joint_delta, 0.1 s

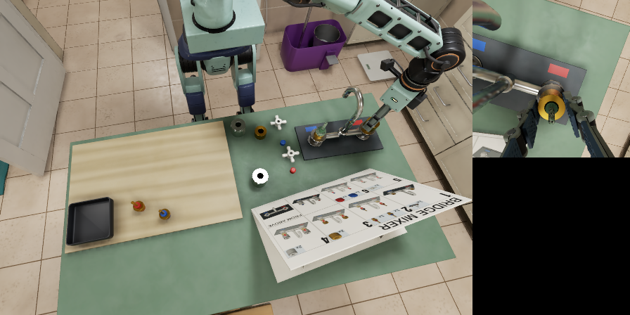R joints -20 62 48 66 -44 69 -144, 486 433 974, 0 0 -100, -51 86 0, 39. Torso joints 430. Base. Camera 804 -84 1639, -39 8 -92, 20 98 1

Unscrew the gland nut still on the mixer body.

R500500499500501500504515 B500500500
